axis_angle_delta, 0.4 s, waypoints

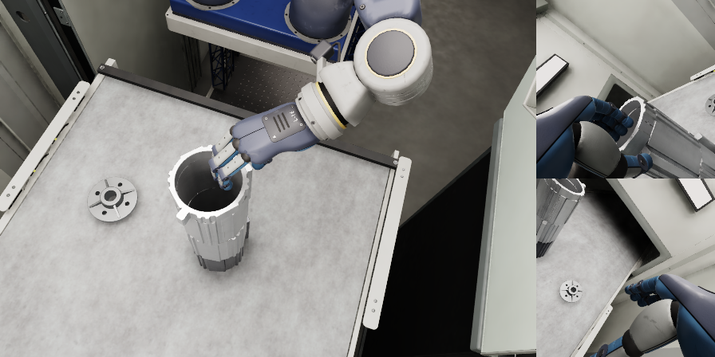R 579 -168 387, 0 0 -100, 100 0 0, 81, tips 13 -10 103, 18 89 104, 3 90 105, -11 90 102. L 757 142 317, 21 -25 -95, -61 73 -32, 37, tips 13 -14 104, 18 -64 105, 3 -64 105, -10 -64 102. Camera 976 220 775, -42 -8 -90, -32 94 7

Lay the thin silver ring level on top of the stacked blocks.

right position: 0.0 0.0 -0.1; rotation: 0.06 -1.00 -0.04 0.1
left position: -0.6 1.1 3.1; rotation: 0.94 0.27 0.21 0.3; gripper: 3.7; thumb: 0.0 0.0 0.0; index: 0.0 0.0 0.0; middle: 0.0 -0.1 0.0; ring: 0.0 0.0 0.0
